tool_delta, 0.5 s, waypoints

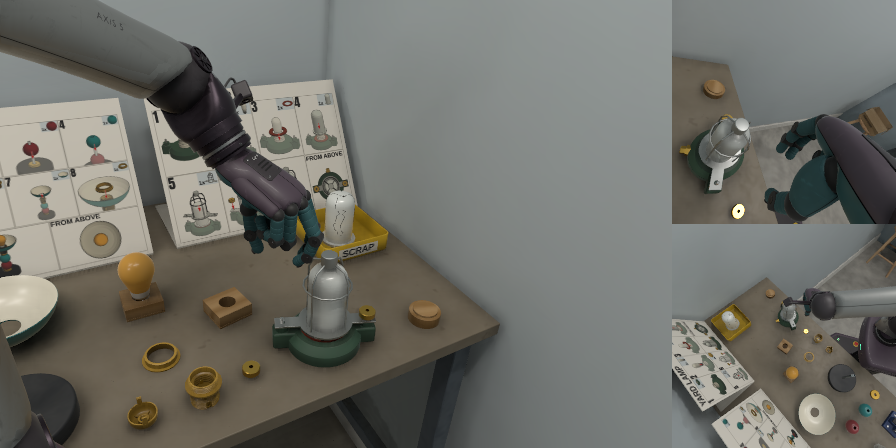R -52 354 537, 1 100 0, 96 -1 -29, 44, tips 15 18 124, 24 76 125, 7 76 125, -10 40 66, -21 39 59. Camera 558, 3 50 86, 100 -6 0

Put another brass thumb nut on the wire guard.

R475473502500500554501t500499500i500500500m500500500r500500500l500500500
